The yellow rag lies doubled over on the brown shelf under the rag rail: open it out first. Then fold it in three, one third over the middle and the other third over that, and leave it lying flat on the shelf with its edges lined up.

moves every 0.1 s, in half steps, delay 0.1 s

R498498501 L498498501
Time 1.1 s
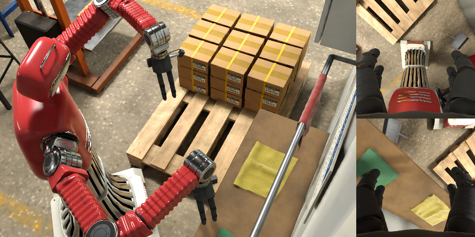C553 R499802388500600500473500596126t518426647i518574647m482574647r482426647e433755340 L469775499500600500527500404126t518574647i518426647m482426647r482574647e421729564

R513500511499506498500
R537506527496514495500
R562512543495524491500
R578516555495530489500
R588516562496534487500 L498496499
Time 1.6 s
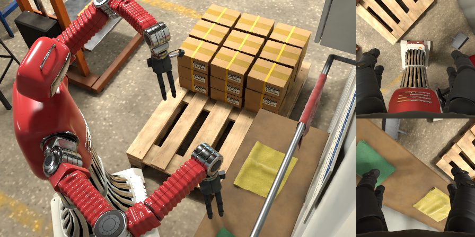C553 R510805396504600497488504599126t518426647i518574647m482574647r482426647e443751348 L469775499500600500527500404126t518574647i518426647m482426647r482574647e421729564

R593518565496534485500e565474577
R595518565497534482500
R593518565497536482500
R593518565499536482500
R594518567499536482500
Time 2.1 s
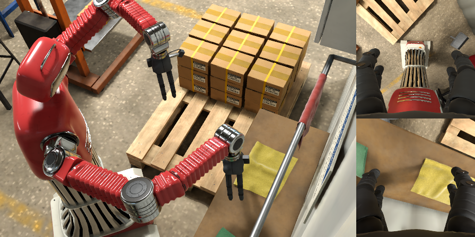C553 R535810413516598491521506598126t518426647i518574647m482574647r482426647e460748371 L469775499500600500527500404126t518574647i518426647m482426647r482574647e421729564

R593518563499534482500
R588516561501532481500
R577514553501528483500
R562510545501522487500
R539506528501514489500
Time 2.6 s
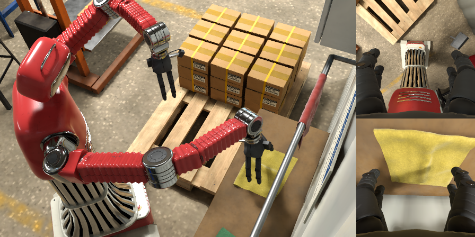C553 R556815428524596485546502589126t518426647i518574647m482574647r482426647e469752393 L469775499500600500527500404126t518574647i518426647m482426647r482574647e421729564

R516500512
hold
hold
hold
hold
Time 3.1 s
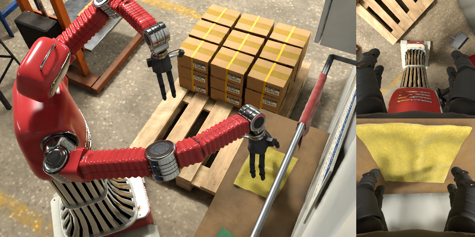C553 R560816430527595485549500587126t518426647i518574647m482574647r482426647e471755401 L469775499500600500527500404126t518574647i518426647m482426647r482574647e421729564

R499496498
R497492497
hold
hold
hold
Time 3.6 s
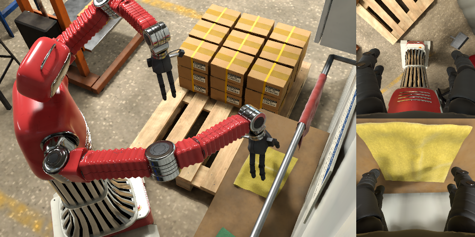C553 R559815430527595485549500587126t518426647i518574647m482574647r482426647e471754400 L469775499500600500527500404126t518574647i518426647m482426647r482574647e421729564

R510526493504502507500
R519556486506502515500
R515566487506500513500
R509550493504500505500 L500498500
R501522496
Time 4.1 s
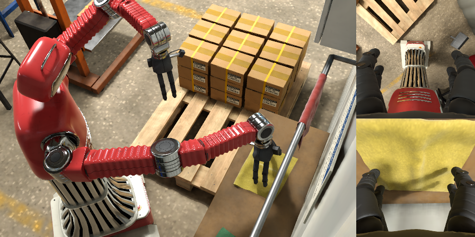C553 R563827428519597488550500587126t518426647i518574647m482574647r482426647e473765409 L470775499500600500527500404126t518574647i518426647m482426647r482574647e421729564

R498506499
hold
hold
hold
R498500501
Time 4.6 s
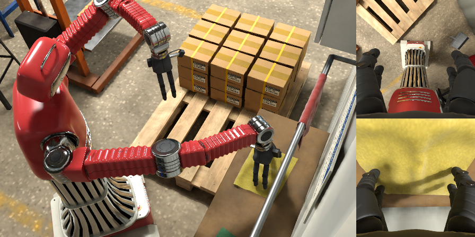C553 R563829428519597488550500587126t518426647i518574647m482574647r482426647e473765409 L469775499500600500527500404126t518574647i518426647m482426647r482574647e421729564

R498506501
R498508501
R499508498
R498508499
R498508501
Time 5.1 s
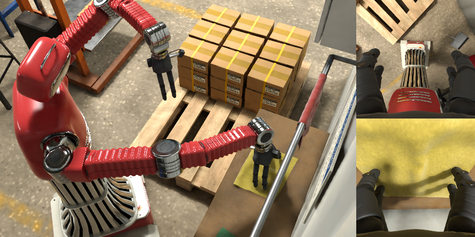C553 R563831428520597489550500587126t518426647i518575646m482574647r482426647e473767409 L469775499500600500527500404126t518574647i518426647m482426647r482574647e421729564

R499496498
hold
hold
hold
R498496501
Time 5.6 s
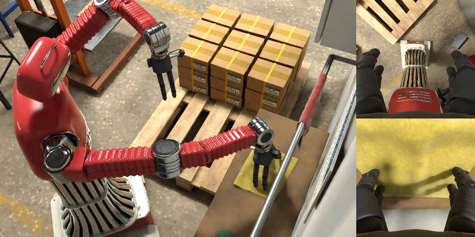C553 R563831428519597489550500587126t518426646i518575646m482574647r482426647e473767409 L469775499500600500527500404126t518574647i518426647m482426647r482574647e421729564

R498498501
R495498495501494502500
R481500478505482509500
R473502464508472514500
R470500461507468517500i500498501
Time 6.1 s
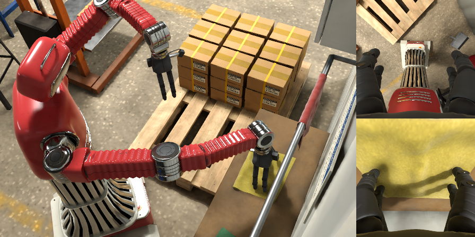C553 R560831424515599493540500592126t518426646i518575646m482574647r482426647e473766403 L469775499500600500527500404126t518574647i518426647m482426647r482574647e421729564

R471500464504466515500
R472500468504464515500
R477498469504464513500i500498501
R480498474501464512500i500497501
R484498482501464510500
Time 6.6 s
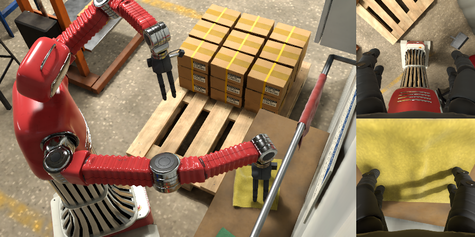C553 R553831416503600500508500600126t518426647i518574647m482574647r482426647e472767396 L469775499500600500527500404126t518574647i518426647m482426647r482574647e421729564

R489498489500464506500
R493498491501462504500
R497498497501462502500
R498498501500462500500i500501500
R498500501499462498500
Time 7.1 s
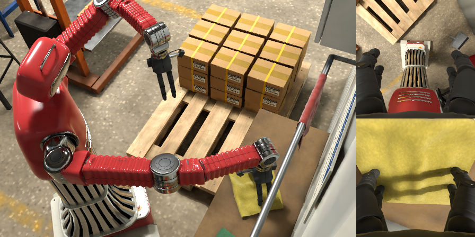C553 R552832414500600500474500596126t518426647i518573647m482574647r482426647e472768396 L469775499500600500527500404126t518574647i518426647m482426647r482574647e421729564

R498500499499464498500
R498500501500462500500
R498500501500462500500
R498500501500462500500i500499500
R500500500500462500500
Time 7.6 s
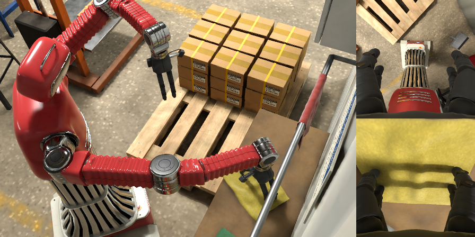C553 R552832414500600500445500584126t518426646i518575647m482574647r482426646e472768395 L469775499500600500527500404126t518574647i518426647m482426647r482574647e421729564

R500500500500462500500
R498500501500462500500
R498500499500462500500
R498500499500462500500t500501500
R500500500500460500500
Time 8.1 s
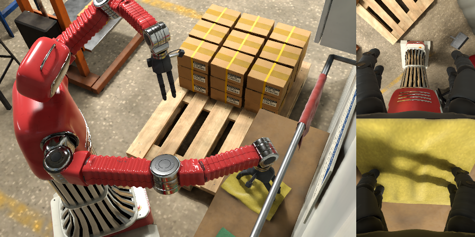C553 R552832414500600500418500557126t518426646i518574646m482574646r482425646e472768396 L469775499500600500527500404126t518574647i518426647m482426647r482574647e421729564

R500500500500462500500r500501500
R498500501500462500500
R498500501500462500500
R498500501500462500500t500501501r500501501
R498500501500462500500
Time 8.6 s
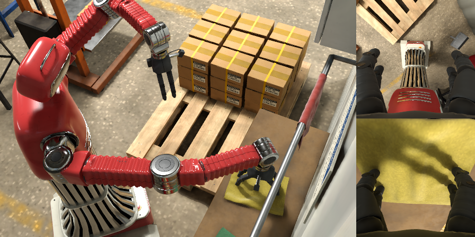C553 R552832414500600500403500525126t518426646i518574646m482574646r482426646e472769396 L469775499500600500527500404126t518574647i518426647m482426647r482574647e421729564

R494500502500462500500m500499500
R490500503500462500500
R487502506500462500500
R486502508500462500500
R484500509500462500500r500502501
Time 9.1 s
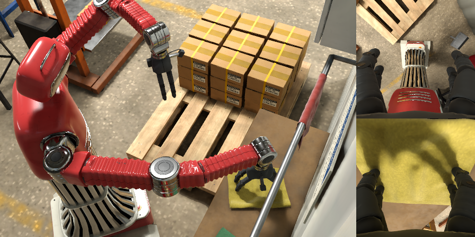C553 R550832415500600500400500494126t519426647i518574646m482574646r482425647e471768393 L469775499500600500527500404126t518574647i518426647m482426647r482574647e421729564

R480502510500462500500m500500501
R480502510500462500500i500499501
R479502512500460500500r500502500
R479504512500462500500
R477504513500462500500m500498501
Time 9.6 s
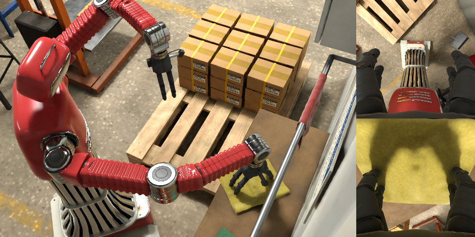C553 R546832418500600500409500459126t519426647i518575647m482575647r482427647e470767388 L469775499500600500527500404126t518574647i518426647m482426647r482574647e421729564

R474504511500462500500t500500499i500498500
R474506511500462500500m500498500
R475506513500462500500m500498500
R473506514500462500500t499500500
R473506514500462500500r500501501
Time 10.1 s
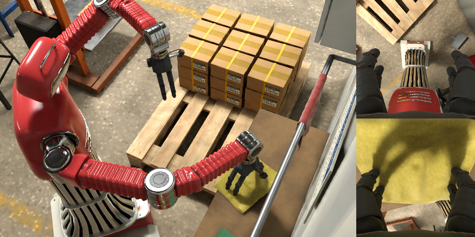C553 R539832422500600499431500428126t518426646i518574646m482574646r482426646e468766382 L469775499500600500527500404126t518574647i518426647m482426647r482574647e421729564

R473506514500462500500
R473506514502462499500t500501501
R477506513502468501500i500499501
R485506506501484502500r500503501
Rr500503501
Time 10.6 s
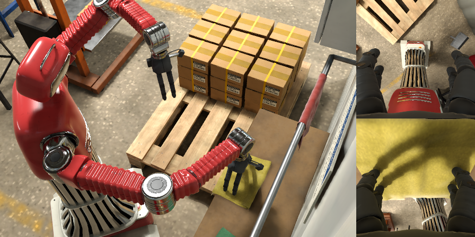C553 R534832425500600500453500412126t518426646i518575646m482574646r482425646e467766379 L469775499500600500527500404126t518574647i518426647m482426647r482574647e421729564

R496508499500500500500m500498501
hold
Ri500497501
Rt501501501r500503501
R498504499500502500500t500504501i500496501m500496501r500504501 L504502493498498499500t500497500i500503500m500503500r500497500
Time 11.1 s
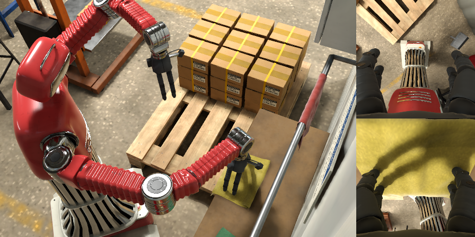C553 R533832426500600500454500411126t518426647i518575646m482574646r482425646e467766378 L469775499500600500527500404126t518574647i518426647m482426647r482574647e421729564

R495494497500506500500t500507500i500493500m500493500r500507500 L517516479491494496500t500494500i500506500m500506500r500494500
R495482497499508498500t500510500i500490500m500490500r500510500 L529532463484490494500t500491500i500509500m500509500r500491500
R493468498499510496500t500510500i500489500m500489500r500511500 L540546449477488492500t500490500i500510500m500510500r500490500
R491456498496514495500t500509500i500490500m500490500r500510500 L546554441473486491500t500491500i500510500m500510500r500490500
R486454496496520493500t500507500i500490500m500489500r500510500 L549556438473484491500t500493500i500511500m500511500r500489500
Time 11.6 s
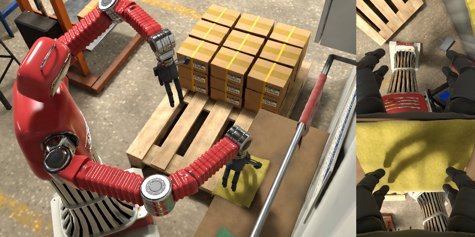C553 R532828425502600499449500414109t518437647i518562647m482562647r482438647e466765377 L477783490505599487534486407109t518562647i518437647m482437647r482563647e424734563

R482460495495526489500t500505500i500489500m500489500r500511500 L546554443473484493500t500495500i500511500m500511500r500489500
R479468493496532487500t500505500i500489500m500489500r500511500 L538546452476486494500t500495500i500511500m500511500r500489500
R476474494496534487500t500506500i500489500m500489500r500511500 L531538462479488493500t500494500i500511500m500511500r500489500
R476476494496534487500t500507500i500489500m500489500r500511500 L527532470482490495500t500493500i500511500m500511500r500489500
R476480494498534486500t500508500i500488500m500488500r500512500 L523528473484492496500t500492500i500511500m500511500r500489500
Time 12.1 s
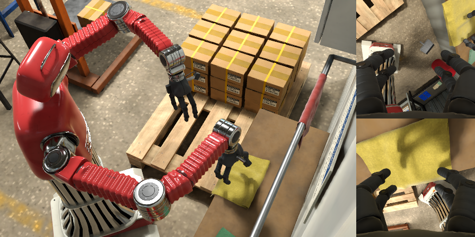C553 R527819423513599493427504432080t518449647i518545647m482544647r482456647e462759370 L489797476514593466544464418080t518552647i518456647m482456647r482544647e431747561

R476482494498534486500t500509500i500489500m500489500r500511500 L522526475484492496500t500491500i500511500m500511500r500489500
R476484494498534486500t500509500i500495500m500495500r500505500e487488483 L520526476485492498500t500491500i500505500m500505500r500495500
R476486494500532484500t500509500i500496500m500496500r500504500e487484485 L520524476485494498500t500491500i500505500m500505500r500495500
R476486494500532484500t500509500e487490483 L520524476487494497500t500491500
R474490495501534483500t500505500 L520526474487492497500t500495500
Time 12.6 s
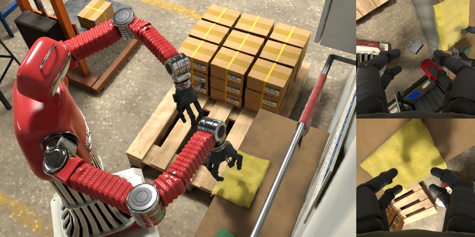C553 R522815422524596486411516458056t518463647i518535647m482534647r482465647e458756364 L495804469518588455548453426056t518538647i518466647m482466647r482534647e434755560

R474492497501532483500t500503499i500496499m500496499r500504499 L520526474485492498500t500499500i500502500m500502500
R476496496503532482500t500513497i500480495m500481495r500520495 L522526475485494498500t500498500i500500499m500500499
R476500496503532481500t500502500i500499500m500501500r500501500 L522526473485494498500
R476504496503532481500i500505501m500505501r500495501 L520526469485494498500
R476508496503532481500 L520526469485492498500
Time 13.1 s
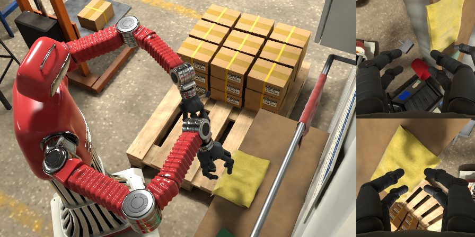C553 R517815421534592480407531483039t518471646i518526645m482526645r482474645e456756361 L501811462522581446552444435051t518534647i518467646m482467646r482533647e435761558

R479510498505530480500 L521524471485492498500i500500501m500500501e508528485
R477512498507528479500 L520526469485494498500e508528483
R477514498507528479500 L520526467485494500500
R479516498507530479500e499502498 L522526467485494500500
R479520498506530478500 L525528464483494499500
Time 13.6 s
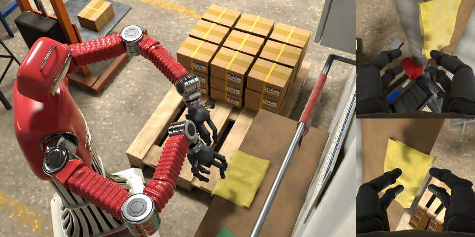C553 R511818420545585474413549510050t518467647i518533646m482533646r482467646e455759359 L507818454525573437555435447051t518534647i518467647m482467647r482533647e438770553

R482526497508528477500 L528532459481494499500
R490542494509526479500 L536536450479492500500
R498552492507522481500 L539536447479492500500
R502552493506516486500 L536532452481494499500
R505538495504508491500 L526522466487494499500
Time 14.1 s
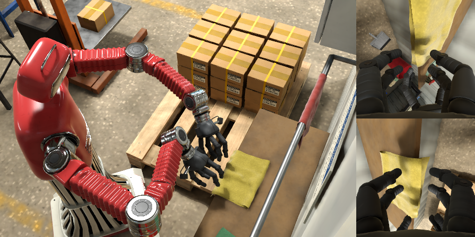C553 R509829418554578468429562533050t518467647i518533646m482533646r482467646e456764360 L517828442529561427558427462051t518534647i518467647m482467647r482533647e440784543

R503518495 L512508482494496500500
hold
R498496501 L498498501
hold
hold
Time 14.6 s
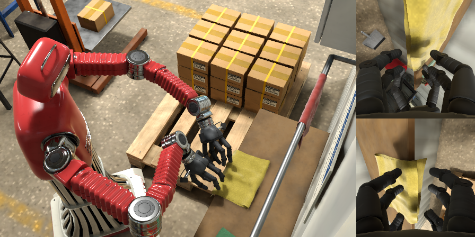C553 R510833418555577468431564535050t518467647i518533646m482533646r482467646e456767360 L519830438531558425558426467051t518534647i518467647m482467647r482533647e440789537

hold
L498494499
hold
L496494499
hold
L498496501
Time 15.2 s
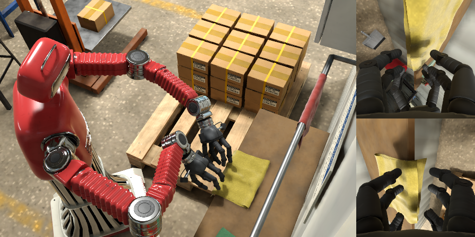C553 R510833418555577468431564535050t518467647i518533646m482533646r482467646e456767360 L519829438531558425558426466051t518534647i518467647m482467647r482533647e440789537

Rt500502500i500499500m500499500r500501500 L500498500t500498500i500502500m500502500r500498500
R505498496499502498500t500505500i500496500m500496500r500504500 L506502498t500495500i500505500m500505500r500495500
R512498492t500506500i500495500m500495500r500505500 L513508494498500499500t500492500i500508500m500508500r500492500
R516500489t500506500i500495500m500495500r500505500 L518510491i500506500m500506500r500494500
R516502489t500506500i500495500m500495500r500505500 L518508489t500494500i500506500m500506500r500494500
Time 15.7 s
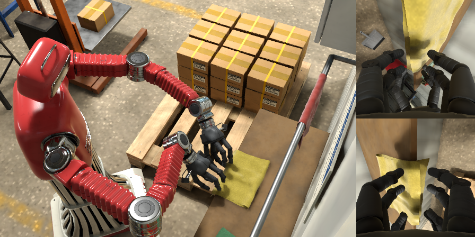C553 R512833417556576467432564535041t518472647i518530647m482529646r482471646e456767360 L521831438531557424558425467039t518527647i518472647m482472647r482528647e439790535

R518502489t500506500i500495500m500495500r500505500 L518502489t500497499i500504499m500504499r500496499
R516502489t500506500i500495500m500495500r500505500 L516502489t500490497i500515496m500515496r500485496
R508498492t500506500i500495500m500495500r500505500 Lt500498500i500502500m500502500r500498500
R499494498t500506500i500495500m500495500r500505500 L499496498t500494499i500508498m500508498r500492498
R494492502t500506500i500495500m500496500r500505500 L499490502t500503502i500495502m500495502r500505502
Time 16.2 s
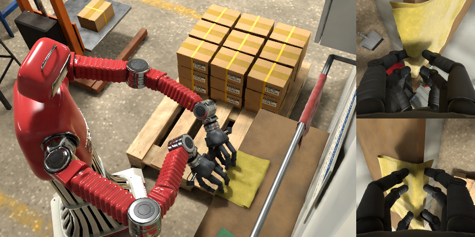C553 R516834414555577467432564535024t518482647i518522647m482522646r482478646e456767359 L525832435531557424558425467022t518520646i518482646m482482646r482518645e439791527

R493492504t500506500i500495500m500496500r500505500 L499488502t500503501i500496501m500496501r500504501
R494492502502500499500t500506500i500495500m500496500r500505500 L498488499
R494490502t500506500i500495500m500496500r500505500 L498486499
R494490502t500506500i500495500m500495500r500505500 L499486498
R494492502t500506500i500495500m500495500r500505500 L499488498
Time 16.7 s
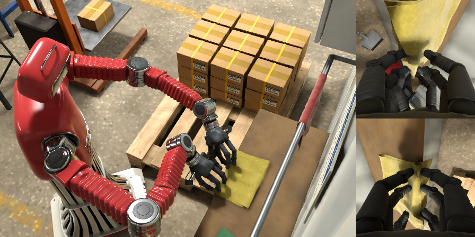C553 R514832415556577468432564536006t518492647i518515647m482516646r482486647e456767359 L525830436531557424558425467028t518522647i518478647m482478647r482522646e440790528

R496492501t500506500i500495500m500495500r500505500 L501488498
R496492501t500506499i500495500m500495500r500505500 L501486498
R496490501i500494500m500495500r500505500 L501486498
R496492501t500504499i500493499m500495500r500505500 L502488499
R496494501t500502499i500497499m500495500r500505500e501492502 L500492500
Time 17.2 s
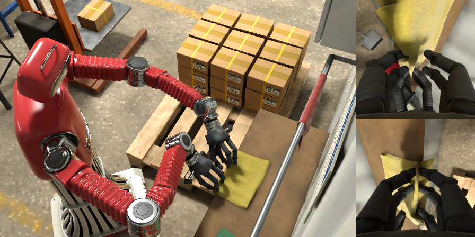C553 R514831416556577468432564536000t518496648i518512648m482509647r482492647e455766359 L526827435531557424558425467028t518522647i518478647m482478647r482522646e440789527

Rm500495500r500506500
Rm500493499r500507499
Rm500492499r500508499
Rt500505498i500493497m500492497r500509496
Rt500517491i500476488m500476486r500526485
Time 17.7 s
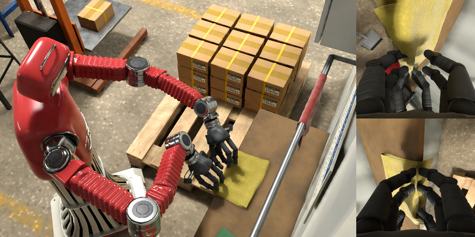C553 R514831416556577468432564536000t518496648i518512648m482509649r482492649e456765359 L526827435531557424558425467028t518522647i518478647m482478647r482522646e440788526

Rt500527483i500462476m500462473r500539472
Rt500531478i500456469m500456466r500545465
hold
Rt500530479i500457470r500544466
Rm500457467
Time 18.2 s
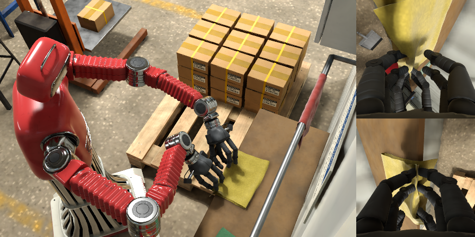C553 R514831416556577468432564536000t518498647i518511647m482508648r482493648e456765359 L526827435531557424558425467028t518522647i518478647m482478647r482522646e440788526

hold
hold
hold
hold
hold
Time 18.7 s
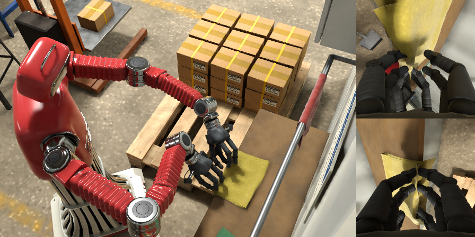C553 R514831416556577468432564536000t518498647i518511647m482508648r482493648e456765359 L526827435531557424558425467028t518522647i518478647m482478647r482522646e440788526

hold
hold
hold
hold
hold
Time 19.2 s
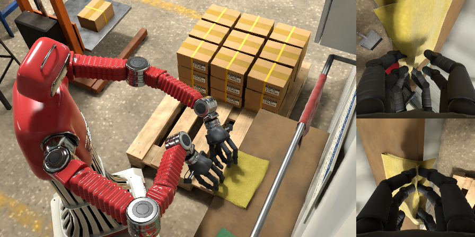C553 R514831416556577468432564536000t518498647i518511647m482508648r482493648e456765359 L526827435531557424558425467028t518522647i518478647m482478647r482522646e440788526

hold
hold
hold
hold
hold
hold
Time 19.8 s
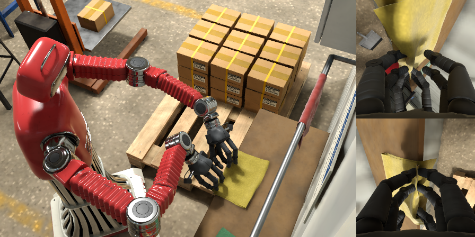C553 R514831416556577468432564536000t518498647i518511647m482508648r482493648e456765359 L526827435531557424558425467028t518522647i518478647m482478647r482522646e440788526

hold
hold
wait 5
R496492501 L490498501502500499500
R494488502 L482500503
R493484504 L474504503
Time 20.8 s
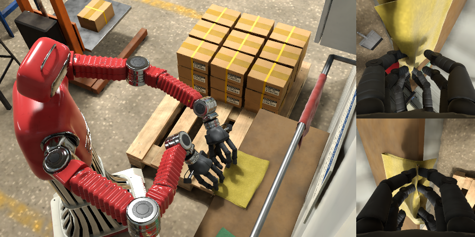C553 R513830416556577468432564536000t518498647i518511647m482508648r482493648e456765359 L525827435531558425558425467028t518522647i518478647m482478647r482522646e440788527

R491482505 L469510500501500502500
R491480505 L470514496
R491482505 L475516492500500500500
R492486502 L485514490
R494490502 L493510490
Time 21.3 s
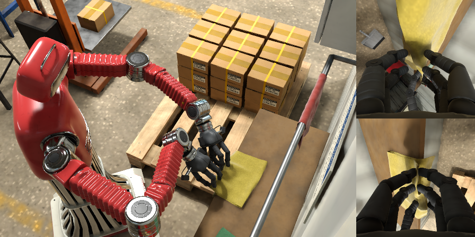C553 R511826417556577468432564536000t518498647i518511647m482508648r482493648e455764359 L518832434531558425558426467028t518522647i518478647m482478647r482522646e439789534

R496492501
hold
L498498501
hold
hold
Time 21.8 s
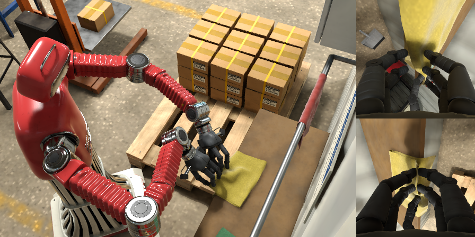C553 R511826417556577468432564536000t518498647i518511647m482508648r482493648e455764359 L518833433531558425558426467028t518522647i518478647m482478647r482522646e439790533

hold
hold
hold
hold
hold
